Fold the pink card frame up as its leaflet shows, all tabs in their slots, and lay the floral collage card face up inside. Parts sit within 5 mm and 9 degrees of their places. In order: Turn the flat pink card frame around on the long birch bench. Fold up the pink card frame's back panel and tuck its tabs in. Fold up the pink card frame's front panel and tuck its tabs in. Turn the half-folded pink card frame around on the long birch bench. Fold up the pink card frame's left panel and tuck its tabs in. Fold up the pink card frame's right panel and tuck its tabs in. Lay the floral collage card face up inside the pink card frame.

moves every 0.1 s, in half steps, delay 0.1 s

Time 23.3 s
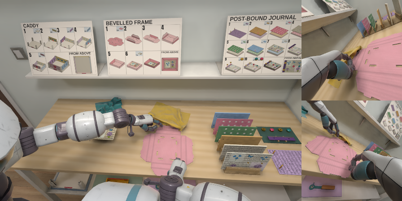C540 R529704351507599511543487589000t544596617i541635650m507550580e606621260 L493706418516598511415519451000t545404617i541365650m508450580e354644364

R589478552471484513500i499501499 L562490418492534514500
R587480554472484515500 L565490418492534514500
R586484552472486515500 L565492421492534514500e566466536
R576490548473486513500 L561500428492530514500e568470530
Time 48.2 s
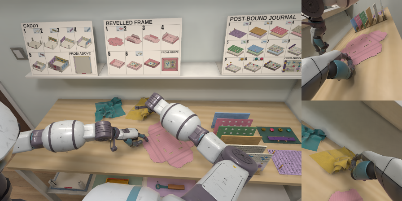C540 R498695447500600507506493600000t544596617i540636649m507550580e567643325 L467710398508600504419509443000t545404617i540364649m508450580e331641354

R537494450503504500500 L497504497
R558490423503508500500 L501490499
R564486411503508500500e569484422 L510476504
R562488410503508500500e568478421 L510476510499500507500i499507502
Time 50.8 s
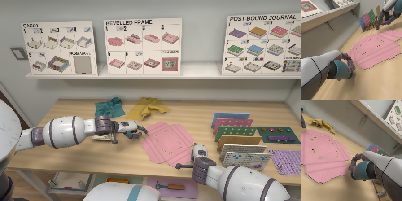C540 R553706369506598516532483593000t544596617i540636649m507550580e609610254 L467707409511599509423514438000t545404617i540364649m508450580e331641354

R499498499500502500500
hold
R500500500
R500504500 L499502499
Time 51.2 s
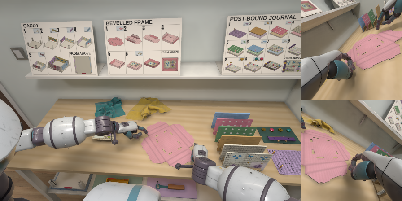C540 R553706369506598516533483593000t544596617i540636649m507550580e610610254 L467707408511599509423514438000t545404617i540364649m508450580e331641354

R493512504 L493510493
R486522509 L488520486
R486526509 L491526489
R490522504 L501524496
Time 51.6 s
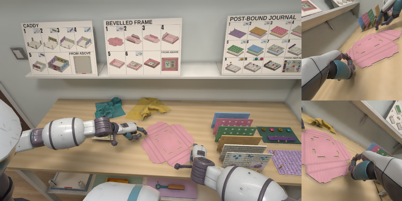C540 R552708369506599516533483593000t544596617i540636649m507550580e609613255 L466709407511599509423514438000t545404617i540364649m508450580e330642353

R489514503 L511516497
R482506502 L518508495e516504507
R481502490 L518502507
R483502472 L517502522
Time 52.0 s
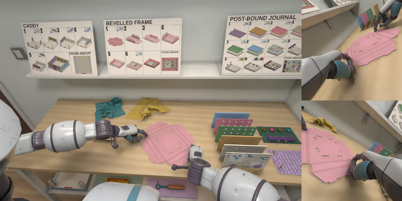C540 R548711370506598517533482593000t544596617i540637649m507550580e607618256 L468712406511599509423514438000t545404617i540363649m508450580e332644353

R475502454i500499501 L523502539
R462500441i501499501 L530502549
R455500440i501498501 L540502550i500500501
R448502444 L546502547
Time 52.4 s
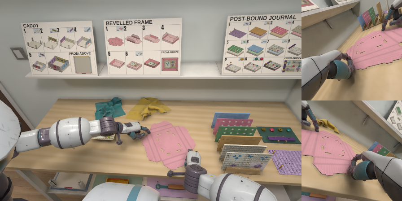C540 R542711360506598517533482593000t544596617i540637650m507550580e608617253 L473712414511599509423514438000t545404617i540364649m508450580e340643358

R443502450e494518500 L550502540
R440502456 L553502534
R450500468 L546502525i500501500e548498522
R464502479 L533504515e536498515
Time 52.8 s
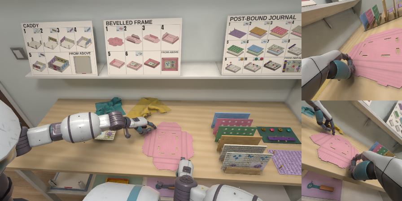C540 R531711350506598517533482593000t544596617i540636650m507550580e606622253 L483712422511599508423514438000t545404617i540363650m508450580e351644363

R480502489 L518502507e520498508
R489500495 L509500503
R496488496 L501492504
R506476497497498500500 L503480503
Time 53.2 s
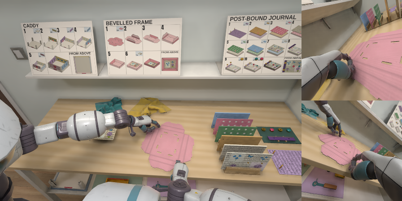C540 R527711348506598517533482593000t544596617i540636650m507550580e605624253 L487712423511599509423514438000t545404617i540364650m508450580e353643364

R524464512492496503500 L519466480500508503500
R546458530485496504500 L542462451497520506500
R563464547477494506500i500501500 L557474433496526507500
R574476555476492507500 L565486427496530507500e541476526
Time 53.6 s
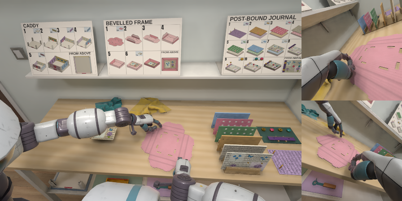C540 R533703351504599509531490595000t544596617i540635650m507550580e609612254 L492705417509599507417512445000t545404617i540364650m508450580e357639368

R579482560475492509500 L568498421496530507500e548480525
R579480560476492507500 L571494424496530507500
R573488557476492507500 L568500424494530506500
R566496553478494509500 L564502431494530506500
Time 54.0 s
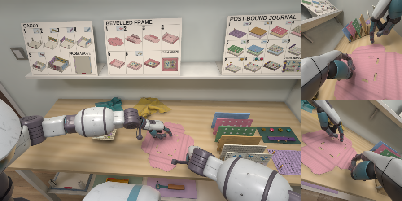C540 R548700362499600491525509596000t544596617i540636650m507550580e611605256 L506704401505600504407506464000t545404617i540364650m508450580e368636372

R540498533486496506500 L540504458496518504500
R516498512 L515500484
hold
hold
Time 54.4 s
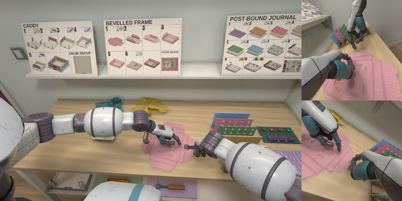C540 R556700368496598483522518596000t544596617i540636650m507550580e610606258 L513705394503600501403503474000t545404617i540364650m508450580e373635373

hold
L501502501
L503502503
L503502503
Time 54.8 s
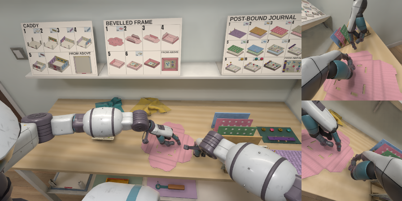C540 R555699367496598483522517596000t544596617i540636650m507550580e610606258 L513705394503600501404503474000t545404617i540364650m508450580e373635373

hold
hold
hold
hold
